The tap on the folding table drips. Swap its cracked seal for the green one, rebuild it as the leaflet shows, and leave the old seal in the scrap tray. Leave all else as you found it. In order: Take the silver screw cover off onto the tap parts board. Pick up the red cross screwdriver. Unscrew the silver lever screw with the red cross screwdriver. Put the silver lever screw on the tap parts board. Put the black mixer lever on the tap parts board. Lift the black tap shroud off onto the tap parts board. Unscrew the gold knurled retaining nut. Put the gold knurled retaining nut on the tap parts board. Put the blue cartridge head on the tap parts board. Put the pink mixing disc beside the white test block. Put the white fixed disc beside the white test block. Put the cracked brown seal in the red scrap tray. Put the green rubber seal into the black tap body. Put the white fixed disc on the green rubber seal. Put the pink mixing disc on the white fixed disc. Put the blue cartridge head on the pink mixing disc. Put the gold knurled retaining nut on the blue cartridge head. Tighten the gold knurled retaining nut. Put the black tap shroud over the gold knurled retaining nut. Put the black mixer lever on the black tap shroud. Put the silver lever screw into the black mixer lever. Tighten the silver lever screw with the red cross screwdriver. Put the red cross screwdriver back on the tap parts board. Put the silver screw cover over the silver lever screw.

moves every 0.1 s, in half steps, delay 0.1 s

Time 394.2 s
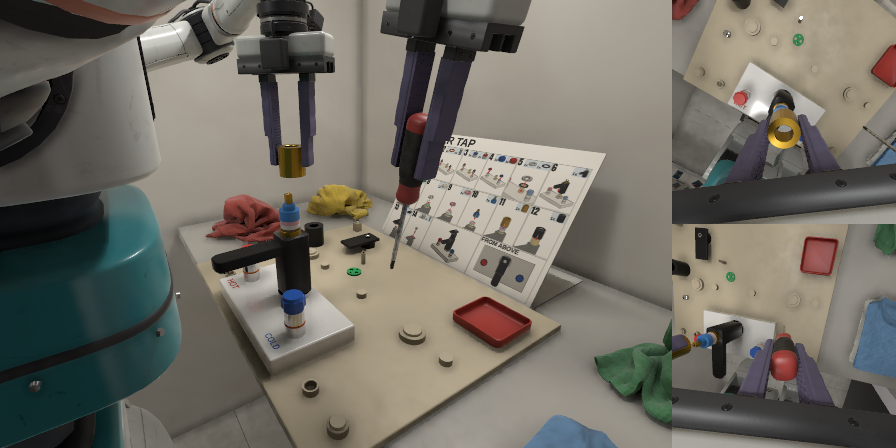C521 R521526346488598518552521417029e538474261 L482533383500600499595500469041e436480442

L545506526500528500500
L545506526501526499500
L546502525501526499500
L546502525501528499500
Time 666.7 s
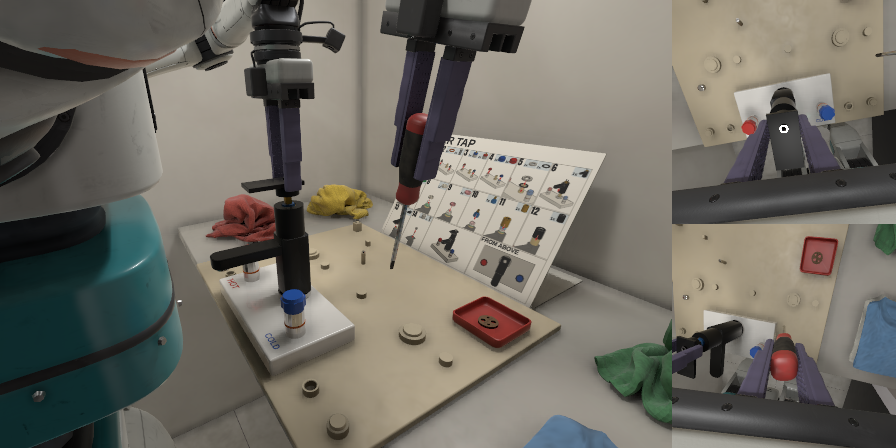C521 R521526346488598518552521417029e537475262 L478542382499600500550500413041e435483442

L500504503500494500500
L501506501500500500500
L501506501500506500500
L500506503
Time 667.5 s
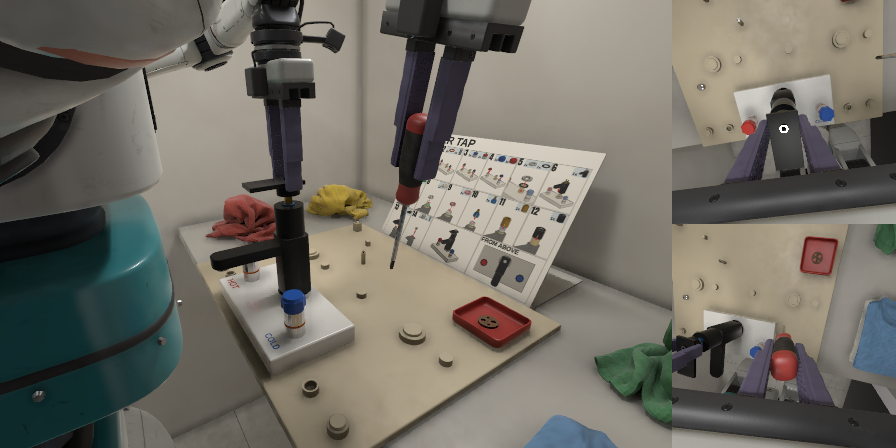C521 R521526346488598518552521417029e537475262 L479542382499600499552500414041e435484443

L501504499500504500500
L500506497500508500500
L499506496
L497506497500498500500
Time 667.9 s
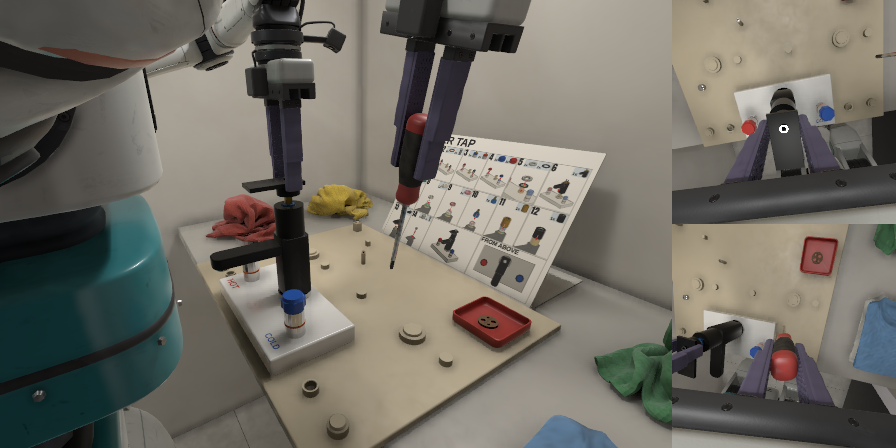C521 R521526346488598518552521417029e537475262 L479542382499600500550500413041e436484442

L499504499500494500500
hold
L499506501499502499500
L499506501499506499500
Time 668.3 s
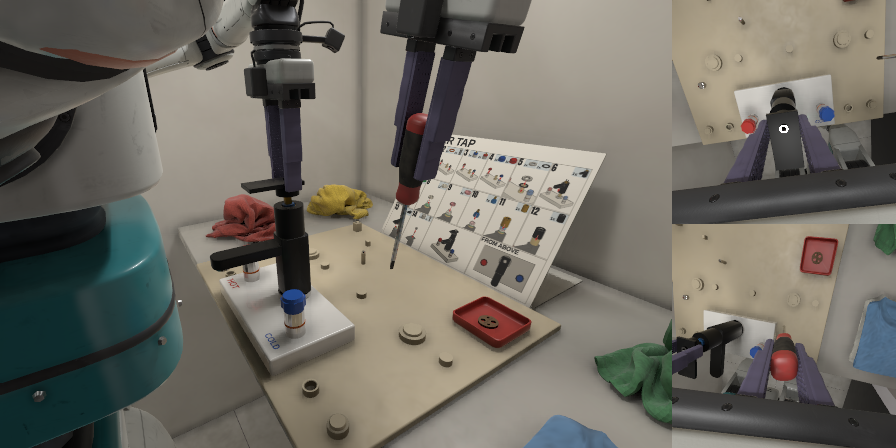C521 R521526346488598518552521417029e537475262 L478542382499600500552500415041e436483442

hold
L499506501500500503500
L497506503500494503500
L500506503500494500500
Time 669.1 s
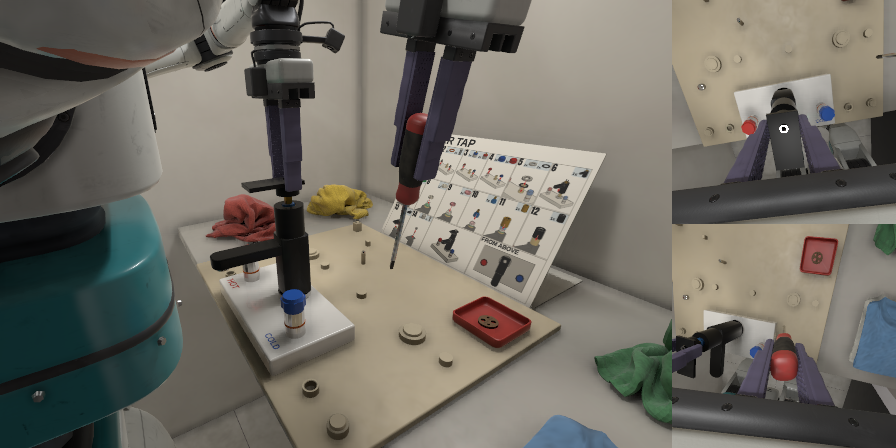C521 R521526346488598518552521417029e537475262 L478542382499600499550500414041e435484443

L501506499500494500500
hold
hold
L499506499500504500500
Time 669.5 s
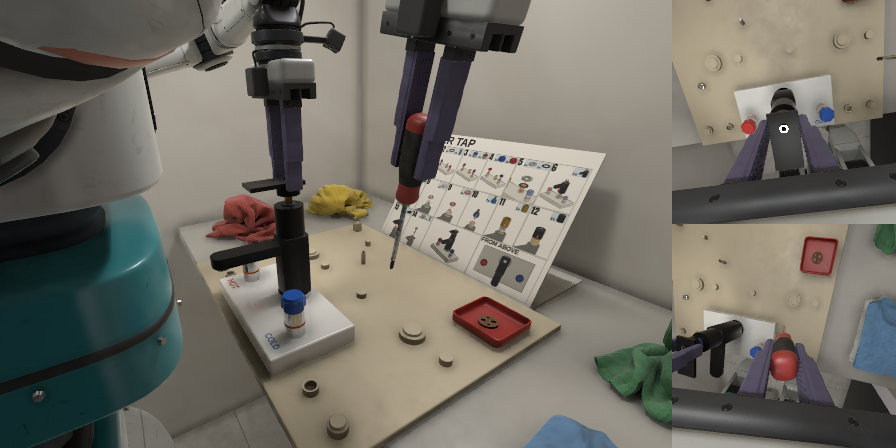C521 R521526346488598518552521417029e537475262 L479542382499600500552500415041e436484442

L500506497500506500500
L500504497
L499506499500496500500
L500506500499494499500
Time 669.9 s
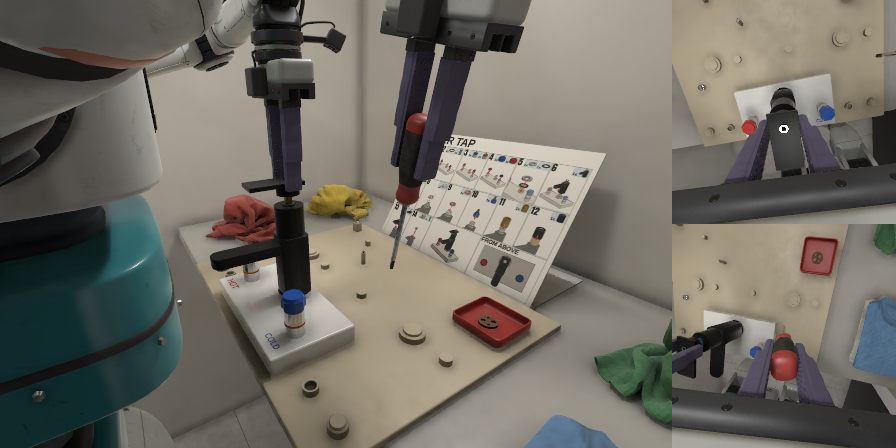C521 R521526346488598518552521417029e537475262 L478542382499600500550500414041e436484442

hold
L500504500500504500500
L501504499500506500500
L500506500500504500500
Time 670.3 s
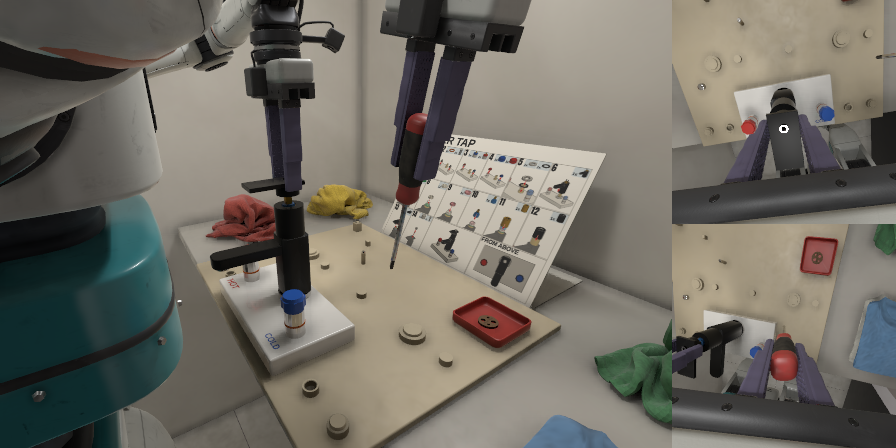C521 R521526346488598518552521417029e537475262 L479542382499600500550500414041e436484443

L499506499500498500500
L500506500500494500500
hold
L501504501500500500500
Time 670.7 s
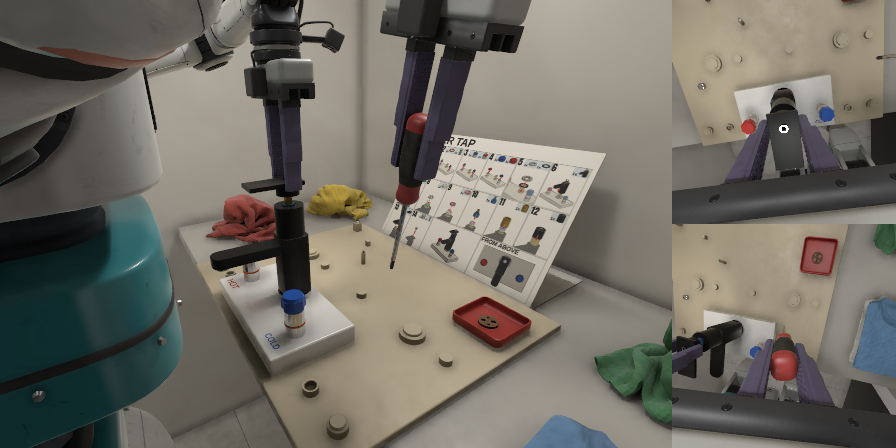C521 R521526346488598518552521417029e537475262 L479542382499600500552500415041e436484442

L499506501500506500500
L500506500
L501506501500500500500
L501504501500494500500
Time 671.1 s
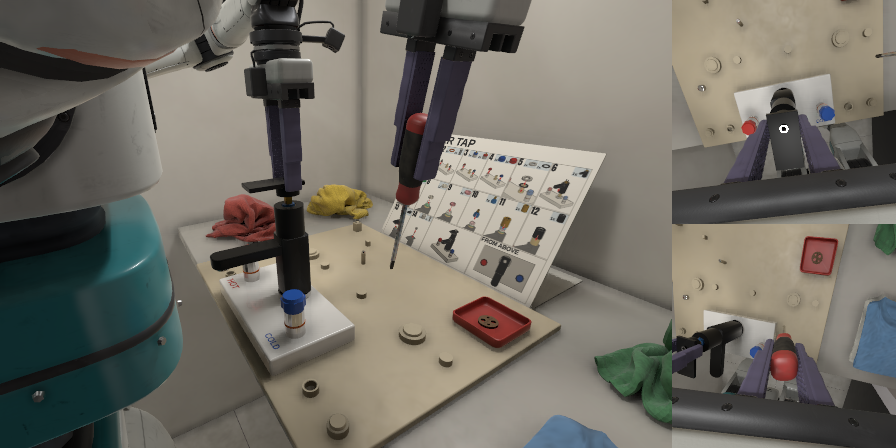C521 R521526346488598518552521417029e537475262 L479542382500600500550500413041e436484443

L500506500500494500500
L500506497500500500500
L499506499500506500500
L500506500500506500500
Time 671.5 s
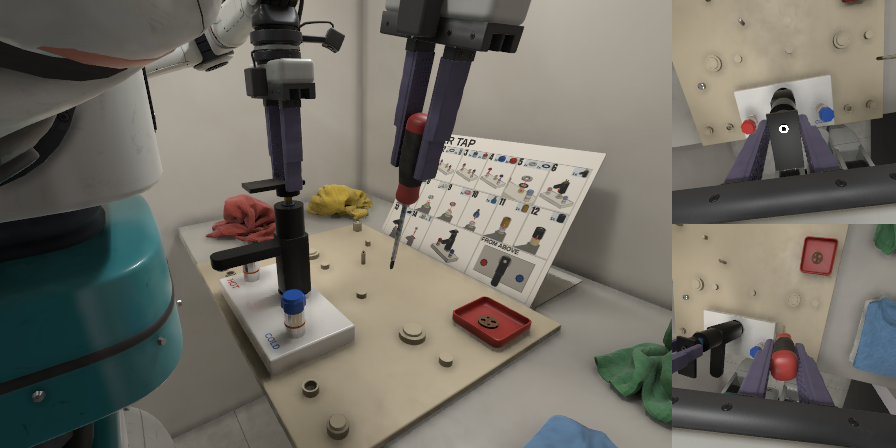C521 R521526346488598518552521417029e537475262 L479542382499600500551500414041e436484442

L501504499
L499506499500496500500
L499506499500492500500
L499506501499496501500
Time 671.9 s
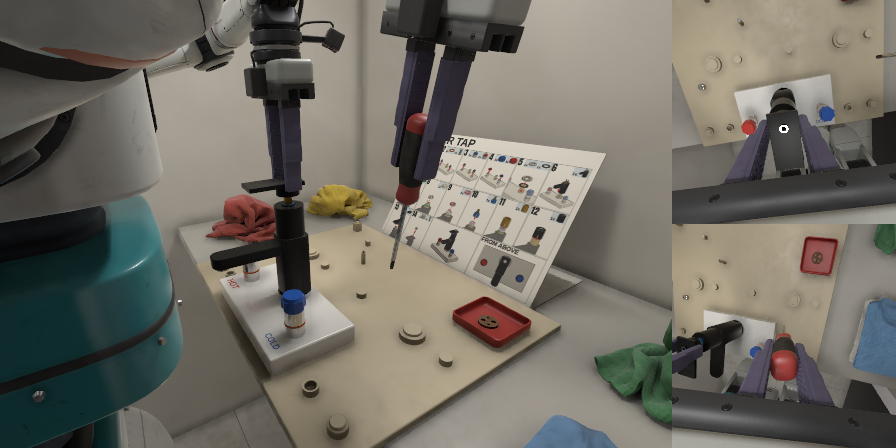C521 R521526346488598518552521417029e537475262 L478542382500600500552500414041e436484442

L499504501499504501500
L499506501500508500500
hold
L499506501500496500500
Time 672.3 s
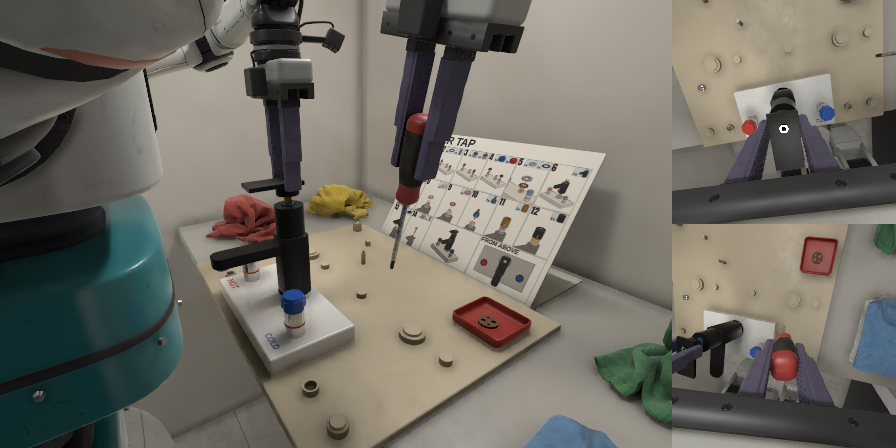C521 R521526346488598518552521417029e537475262 L478542382499600500550500413041e436484443

L500506503500492500500
L501506504
L503506503500502500500
L501506501501508501500
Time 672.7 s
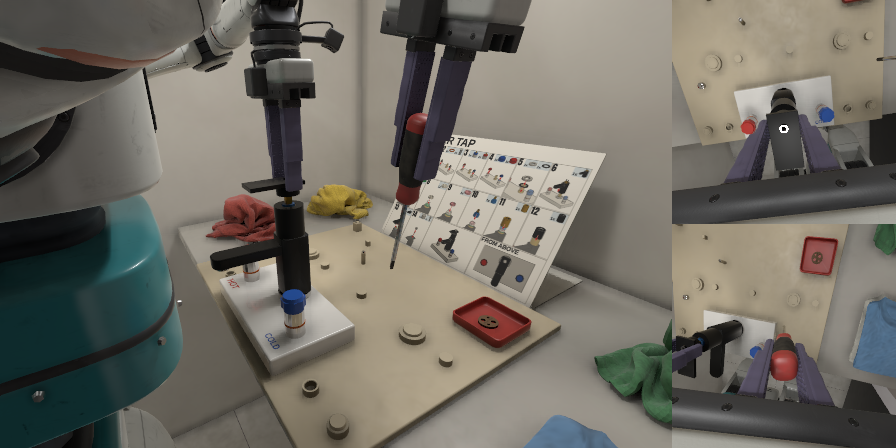C521 R521526346488598518552521417029e537475262 L479542382500600499552500415041e435484443

hold
L501506499500498500500
L501506499500494500500
L499506499500494500500
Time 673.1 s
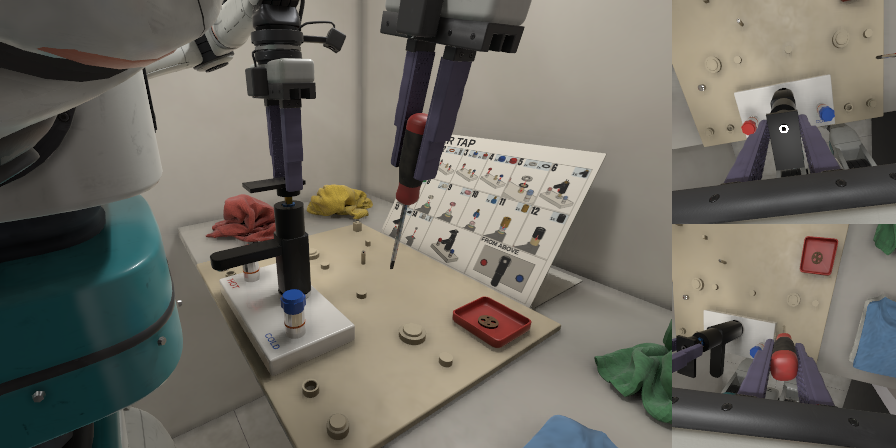C521 R521526346488598518552521417029e537475262 L479542382499600500551500414041e436484442

L500506497500500500500
L500506497500506500500
L499504496500506500500
L497506497499502499500
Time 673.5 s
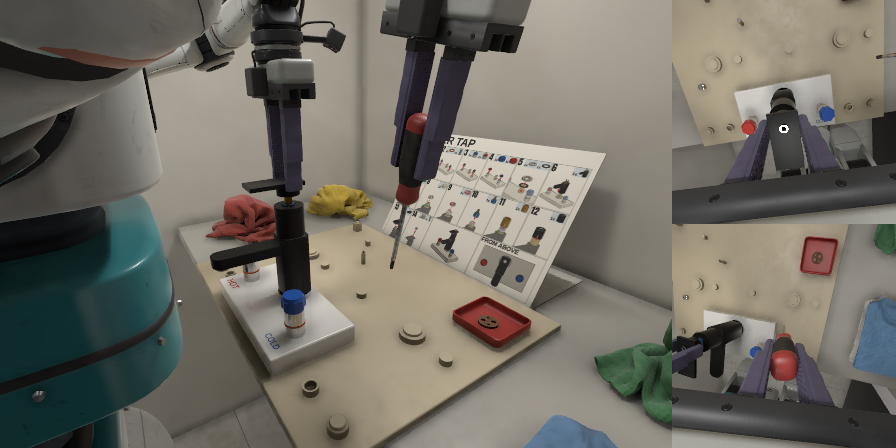C521 R521526346488598518552521417029e537475262 L479542382499600500550501414041e436484442

L499506499499496499500
L499506499499494501500
L497506500
L499506501500504500500
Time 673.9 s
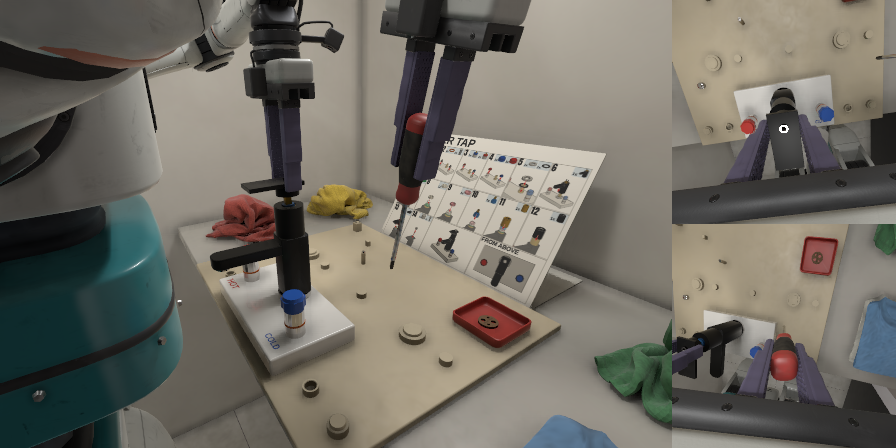C521 R521526346488598518552521417029e537475262 L478542382499600500552500415041e436484442

L499506501500508500500
L497506503499504501500
L499506501499496501500
L501506501500492500500
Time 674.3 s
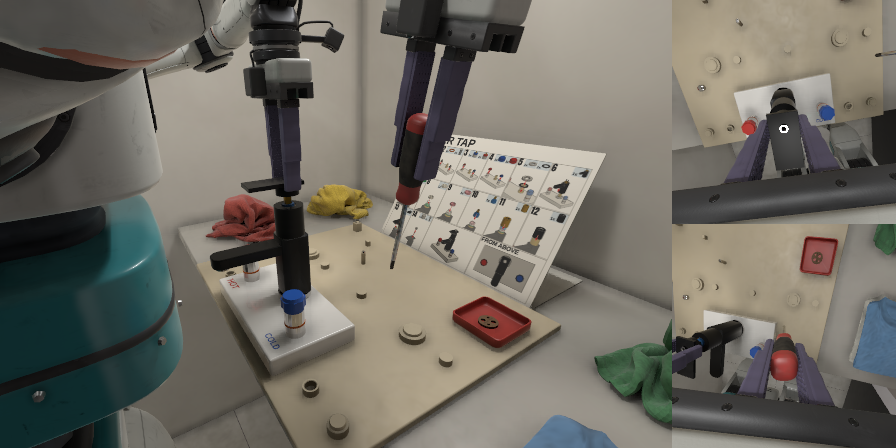C521 R521526346488598518552521417029e537475262 L478542382500600499550499413041e435484443

L501506501501496501500
L499506501501504501500
L500506500500508500500
L500506500500504500500
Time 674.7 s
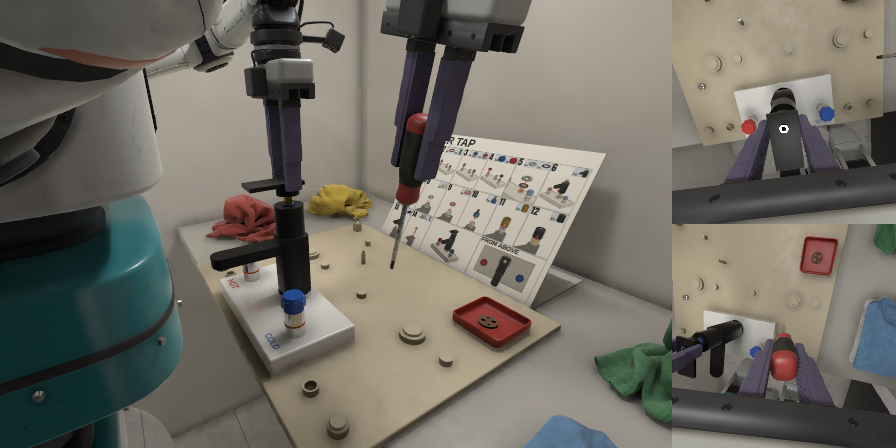C521 R521526346488598518552521417029e537475262 L478542382499600500550500414041e436484443

L500506500500498500500
L500506500500492500500
hold
L501506501500502500500
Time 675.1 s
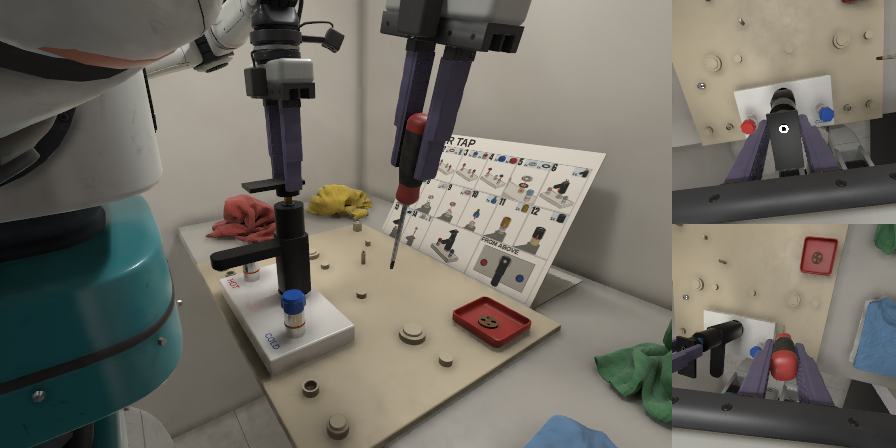C521 R521526346488598518552521417029e537475262 L479542382500600500553500415041e436484443

L500506500500508500500
hold
L499506499500500500500
L500506500500494500500
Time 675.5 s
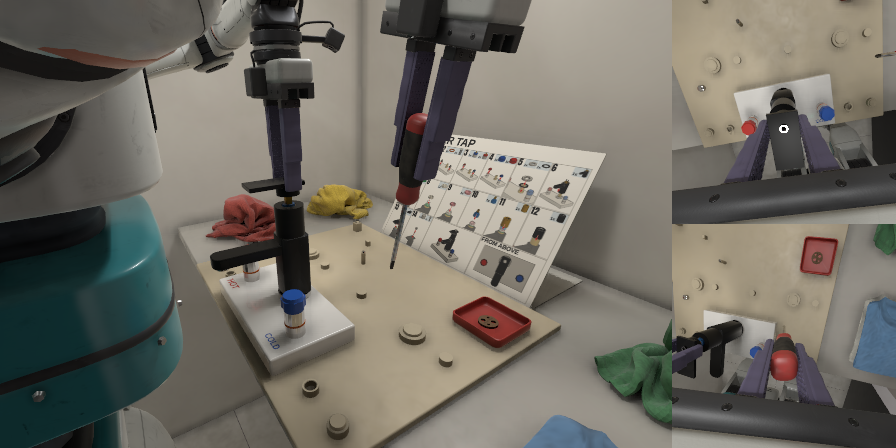C521 R521526346488598518552521417029e537475262 L479542382500600500550500413041e436484443

L500506500500494500500
L499506501500500500500
L500506500500506500500
L500506500499506501500
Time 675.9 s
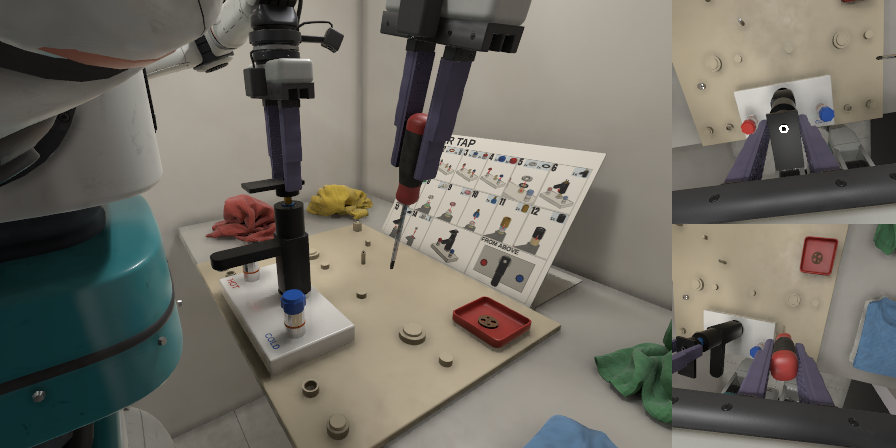C521 R521526346488598518552521417029e537475262 L478542382500600500551500414041e436484443

L500506503499500501500
L500506503500494500500
L500506500501494501500
L500506500501498501500
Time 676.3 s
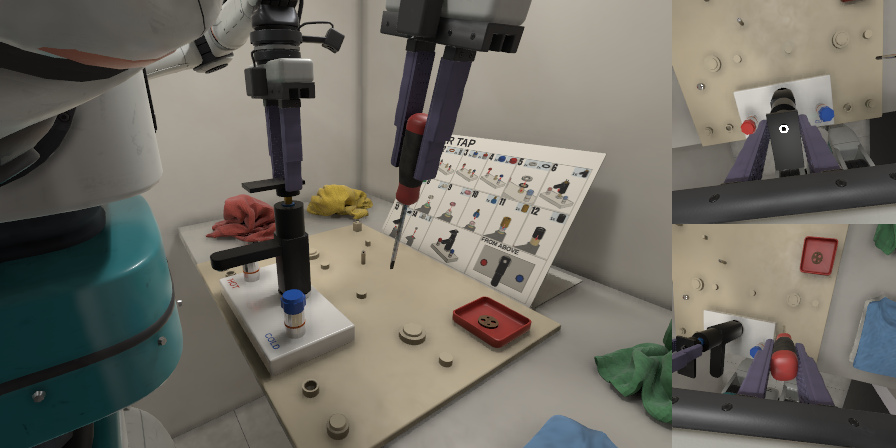C521 R521526346488598518552521417029e537475262 L479542382500600499552500415041e435485443

L501506501500504500500
L500506500500508500500
L500506500500504500500
L500506500500496500500
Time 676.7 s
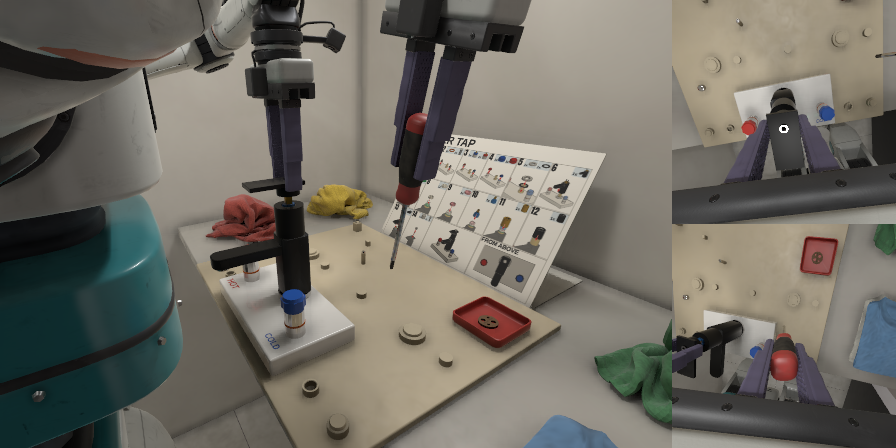C521 R521526346488598518552521417029e537475262 L479542382499600500550500413041e436485443

L499506499500492500500
hold
L501506499500504500500
L500506497500508500500
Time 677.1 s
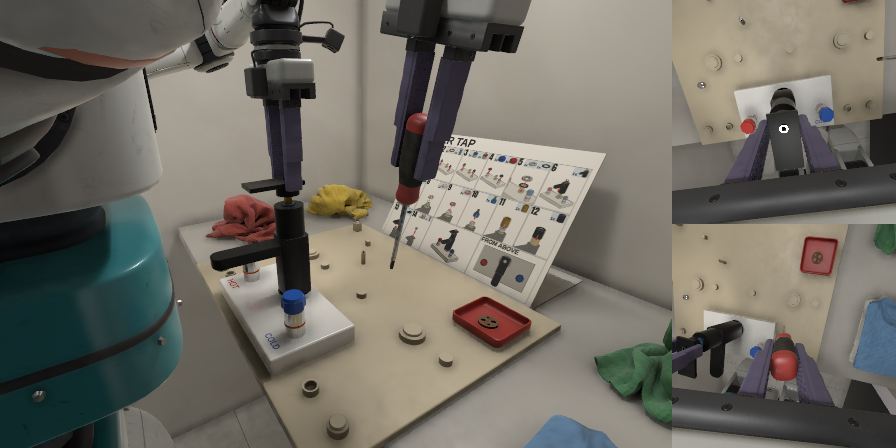C521 R521526346488598518552521417029e537475262 L479542382499600500552500415041e436484442

L499506499
L497506500500498500500
L497506500499494501500
hold
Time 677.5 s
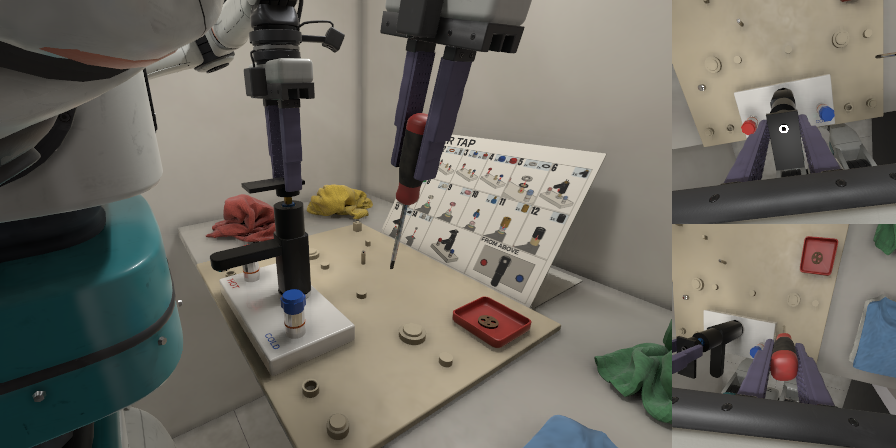C521 R521526346488598518552521417029e537475262 L478542382500600500551500414041e436484442

hold
L497506500500500500500
L500500500
hold
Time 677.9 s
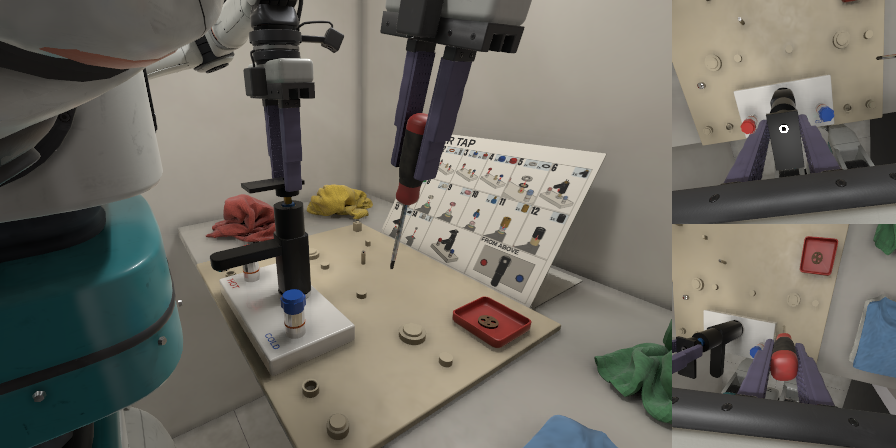C521 R521526346488598518552521417029e537475262 L478542382500600500552500415041e436485443

L500502500500502500500
L497502500
hold
hold
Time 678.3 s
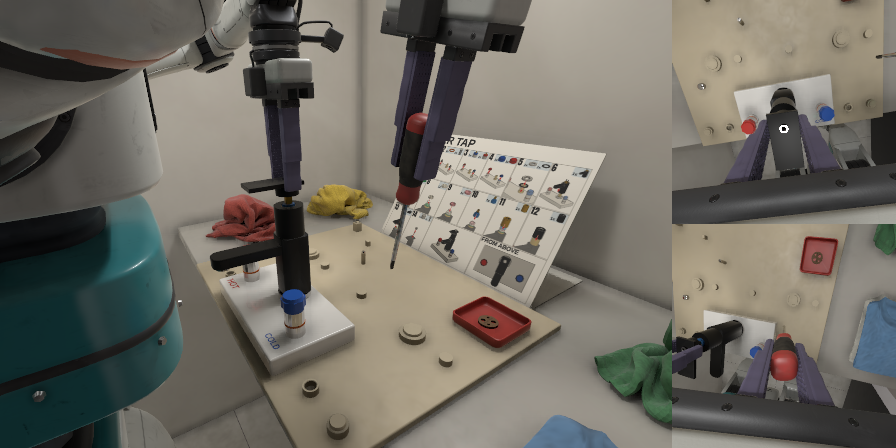C521 R521526346488598518552521417029e537475262 L478542382500600500551500414041e436485443

hold
L501502501
hold
hold
L499500501
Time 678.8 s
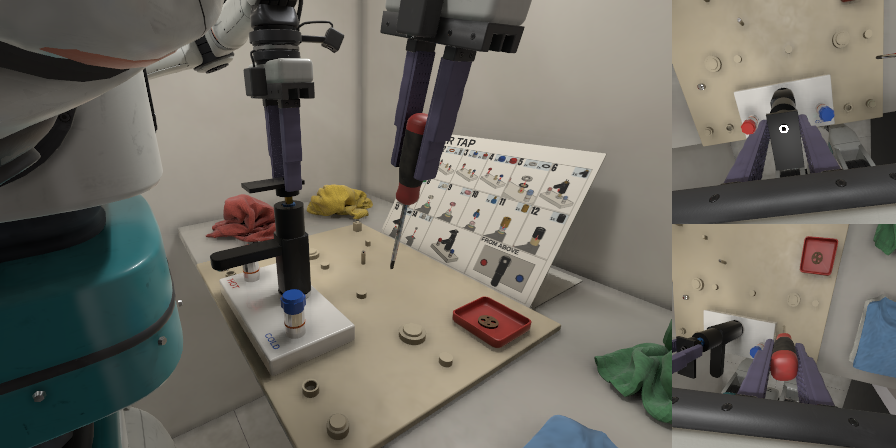C521 R521526346488598518552521417029e537475262 L478542382500600500551500414041e436485443

hold
L501500501
L501500501
hold
hold
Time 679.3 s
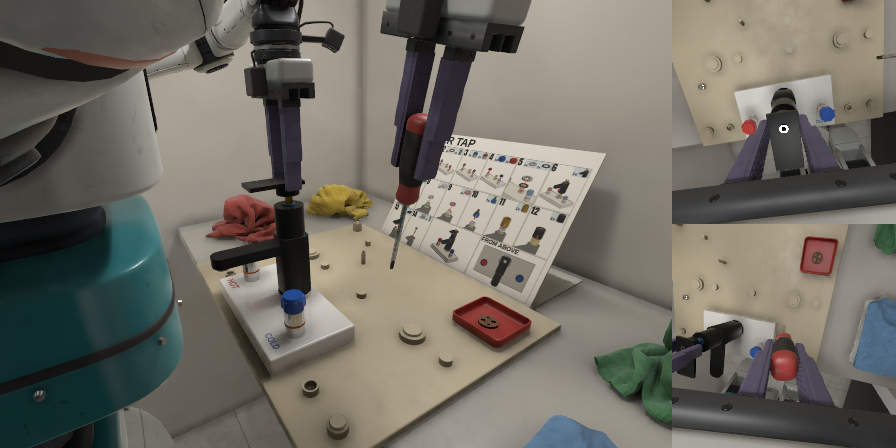C521 R521526346488598518552521417029e537475262 L478542382499600500551500414041e436485443

L500502500
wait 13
L499500499
hold
L501502499
hold
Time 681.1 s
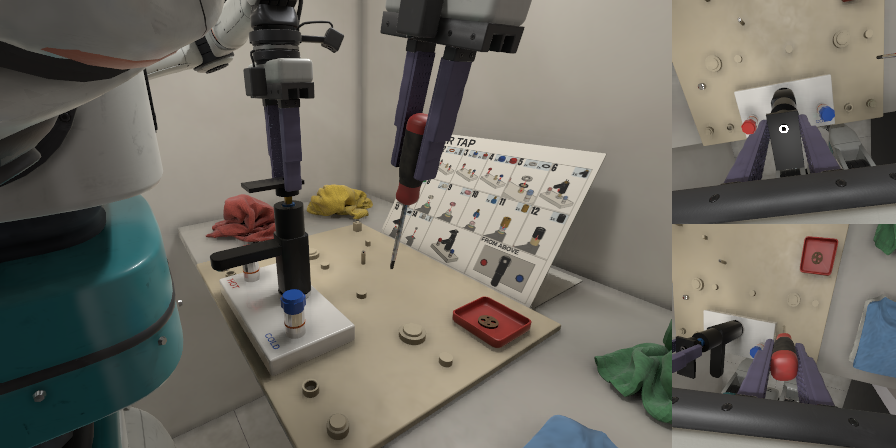C521 R521526346488598518552521417029e537475262 L478542382500600500551500414041e436485443

hold
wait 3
L499502499
hold
L500500500
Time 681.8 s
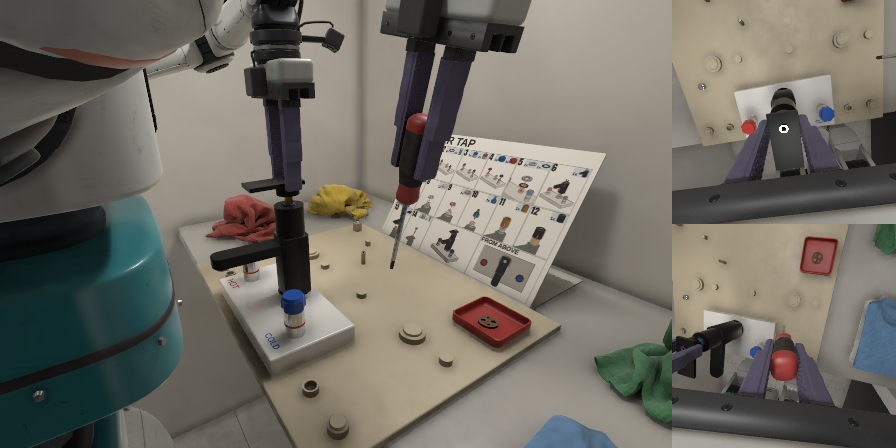C521 R521526346488598518552521417029e537475262 L478542382500600500551500414041e436485443

hold
L500502500
hold
hold
hold
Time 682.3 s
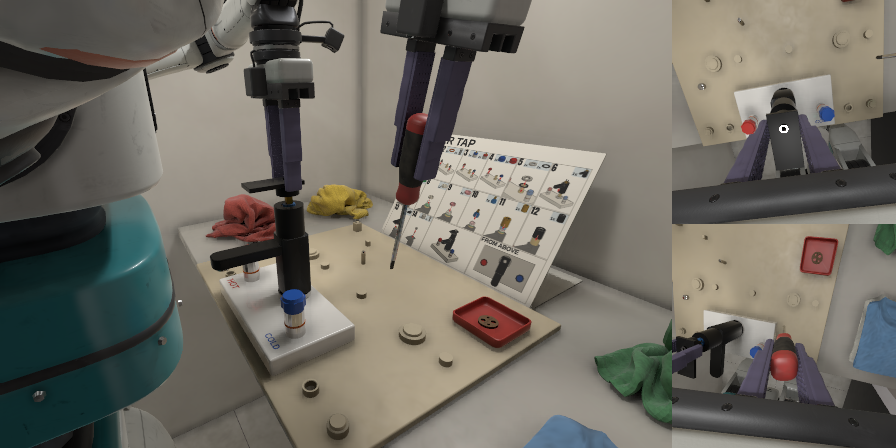C521 R521526346488598518552521417029e537475262 L478542382500600500551500414041e436485443

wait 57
L500502500
hold
hold
hold
L500504500
hold
L500502500
hold
hold
hold
hold
hold
hold
hold
hold
hold
hold
hold
hold
hold
hold
L501502501
hold
hold
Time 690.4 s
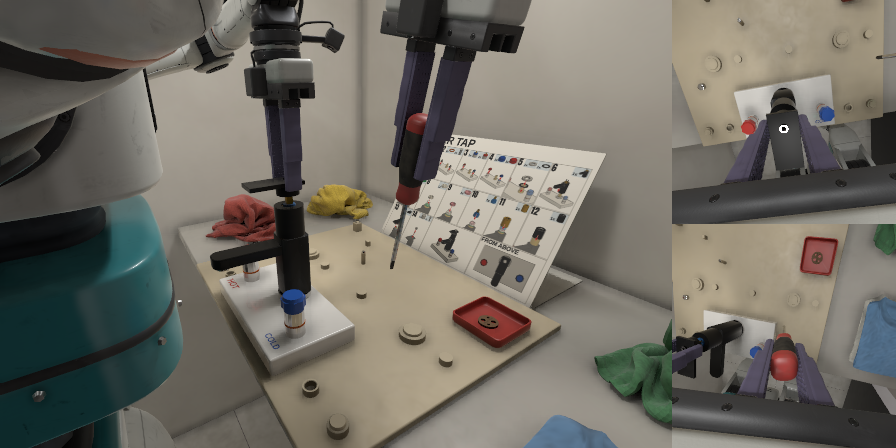C521 R521526346488598518552521417029e537475262 L478542382500600500551500414041e436485443

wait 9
L501504501
L501502501
hold
hold
hold
hold
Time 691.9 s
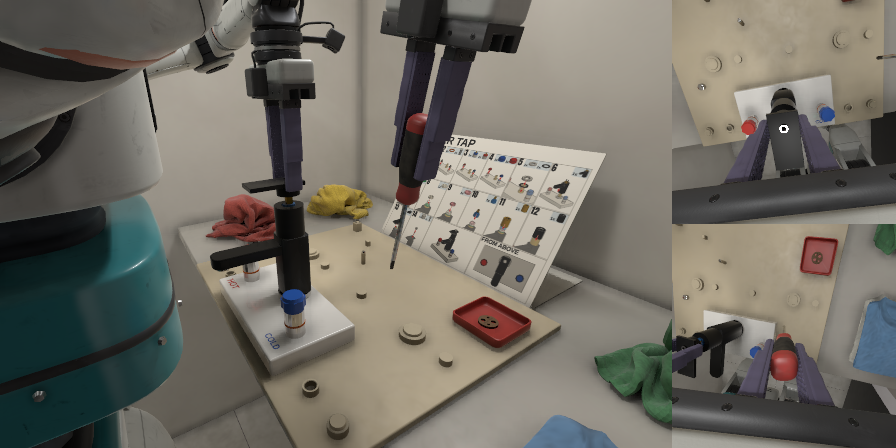C521 R521526346488598518552521417029e537475262 L479542382499600500551500414041e436485443

L501500501
hold
hold
L500500500
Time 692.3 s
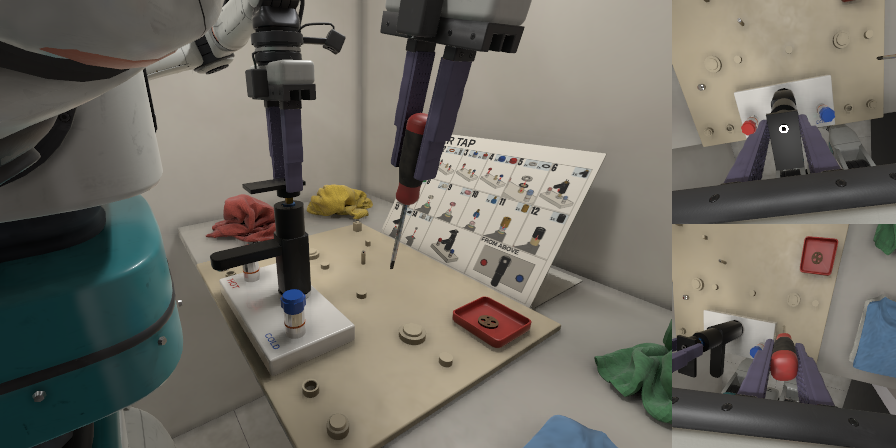C521 R521526346488598518552521417029e537475262 L479542382499600500551500414041e436485443

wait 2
L499500501
hold
L500502500
L500504500
L500506500
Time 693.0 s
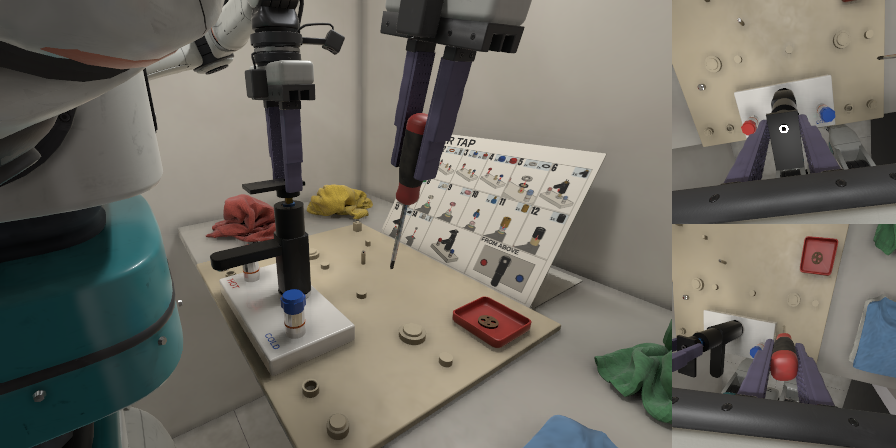C521 R521526346488598518552521417029e537475262 L479543382500600500551500414041e436485443

L500506500
L500506500
L500504500
L500504500
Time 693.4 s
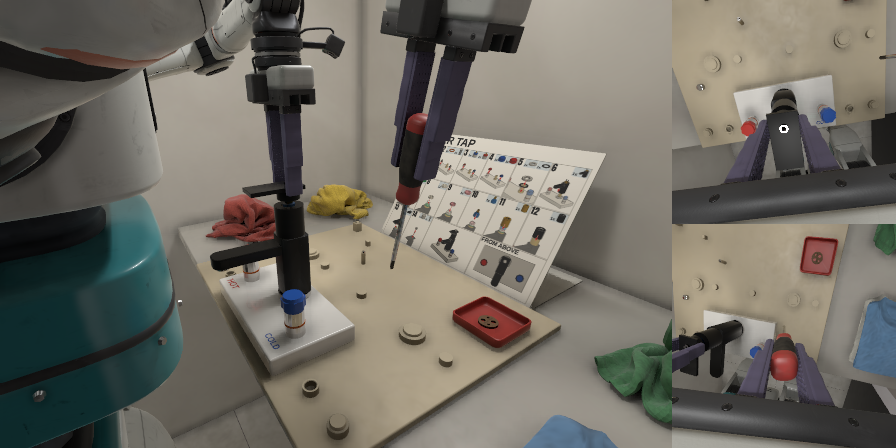C521 R521526346488598518552521417029e537475262 L479544382499600500551500414041e436486443

L500504500
L500504500
L499504499
L500506500
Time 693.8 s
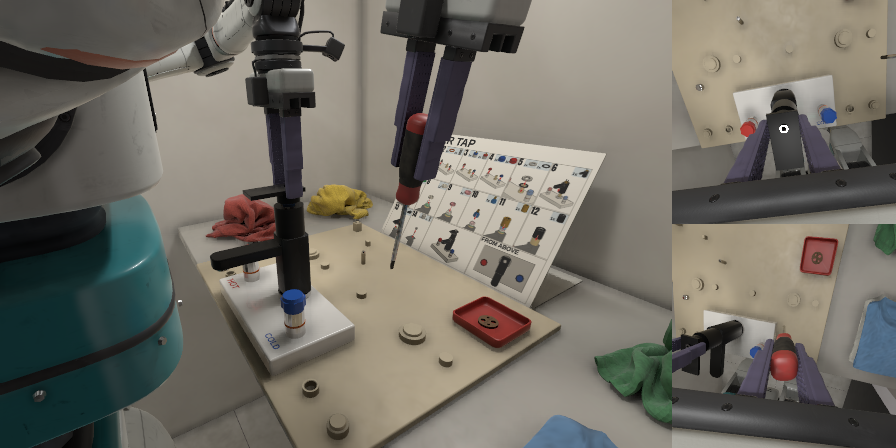C521 R521526346488598518552521417029e537475262 L479545382500600500551500414041e436486443

L500508500
L501506499
L501506499
hold
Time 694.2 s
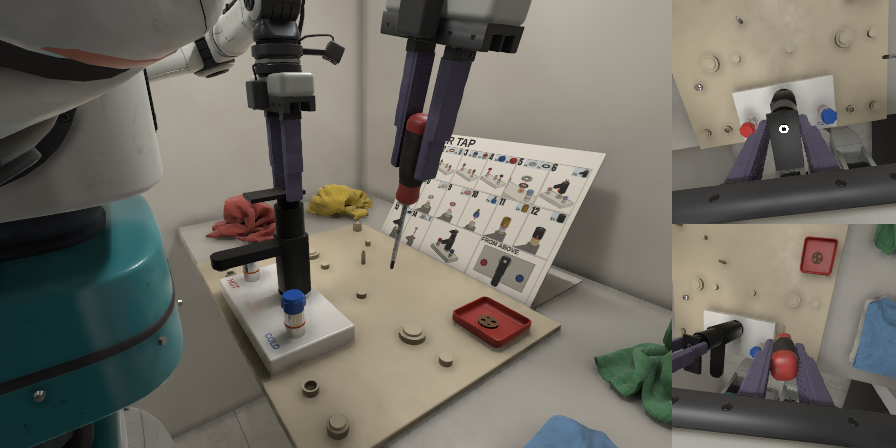C521 R521526346488598518552521417029e537475262 L479546382500600500551500414041e436487443

L500500500
hold
hold
hold
hold
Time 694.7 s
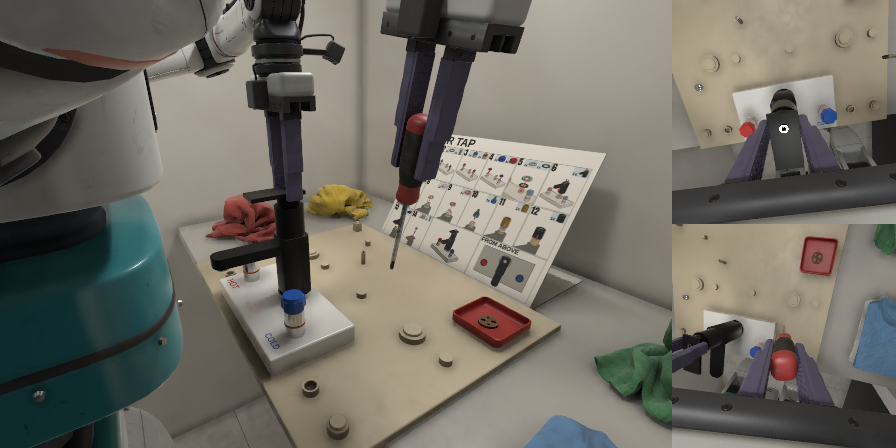C521 R521526346488598518552521417029e537475262 L479546382499600500551500414041e436487443

hold
L500500500500500500517
hold
hold
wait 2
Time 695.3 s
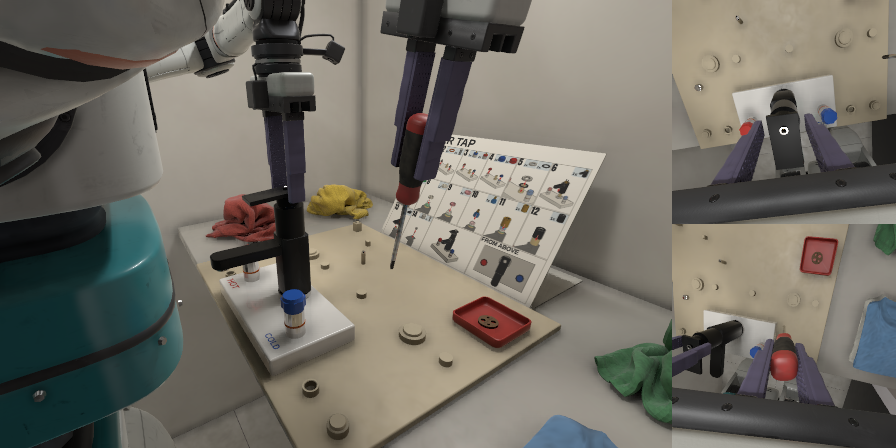C521 R521526346488598518552521417029e537475262 L479546382499600500551500414058e436487443

hold
L500494500
L499486501
L499482501
L499480501
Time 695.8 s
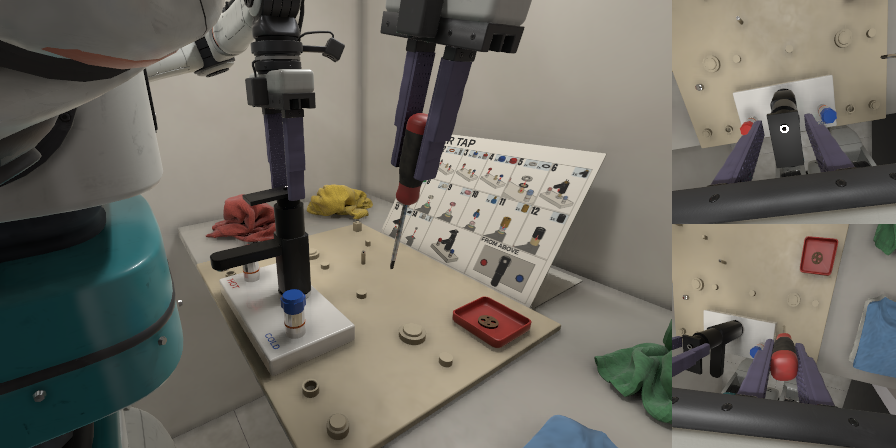C521 R521526346488598518552521417029e537475262 L478545382500600500551500414058e436486443

L499480501
L500484500
L500492500
hold
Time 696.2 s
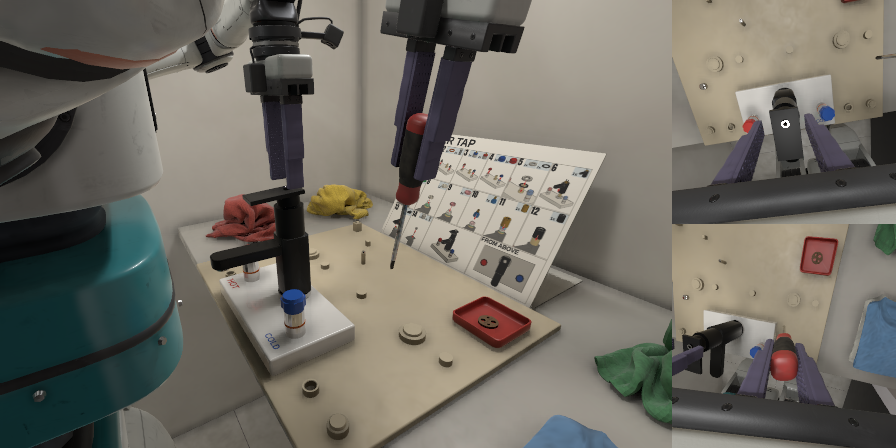C521 R521526346488598518552521417029e537475262 L478540382500600500551500414058e435484443

hold
L501494501500500500468
L503490503
L506488506
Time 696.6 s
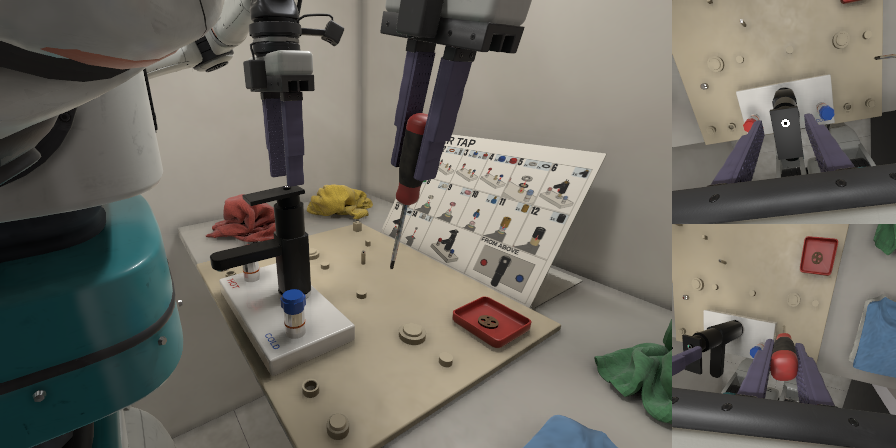C521 R521526346488598518552521417029e537475262 L478539383499600500551500414058e435484443

L508486511
L516492523
L525500532
L532506536500498500500
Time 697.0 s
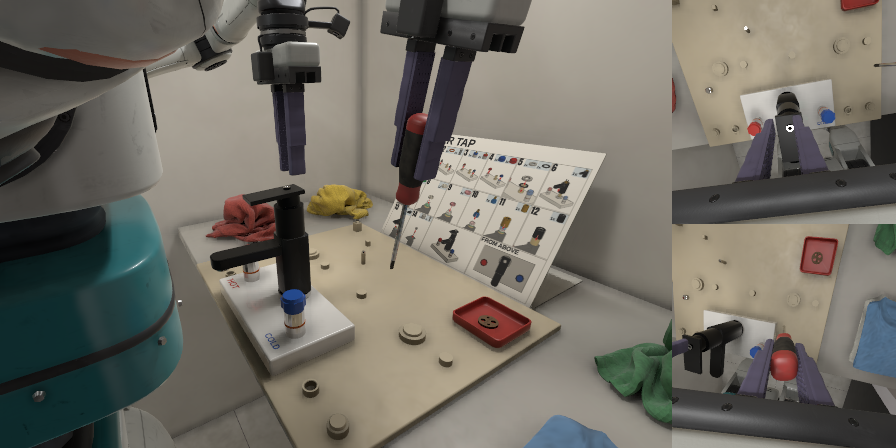C521 R521526346488598518552521417029e537475262 L481537386499600500551500414026e435483443

L537506539
L539506543
L539506546500498500500
L539508549
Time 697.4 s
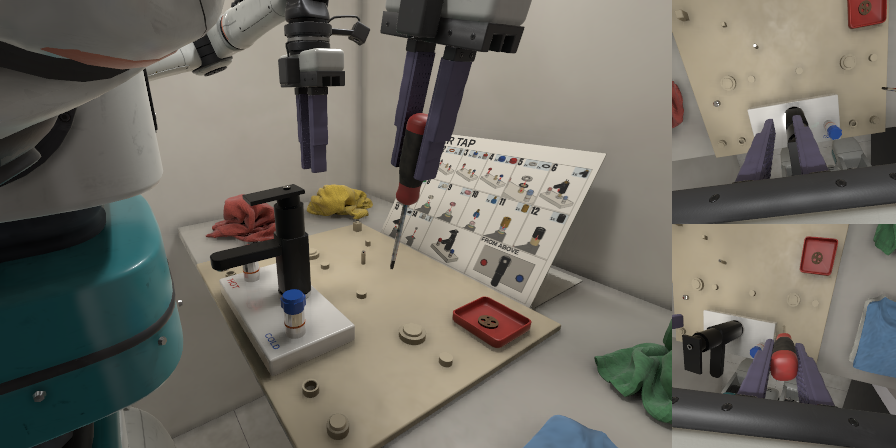C521 R521526346488598518552521417029e537475262 L489539395499600499552500415026e434486444

L536514549
L534524547
L533532543501498499500e503510500
L532538539
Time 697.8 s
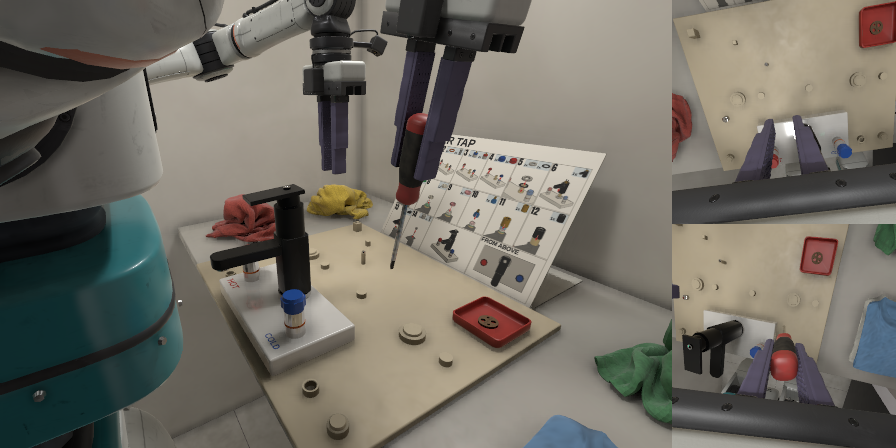C521 R521526346488598518552521417029e537475262 L497543406499600499553500415026e435489444

L533540535
L530546532
L528550529
L523550527
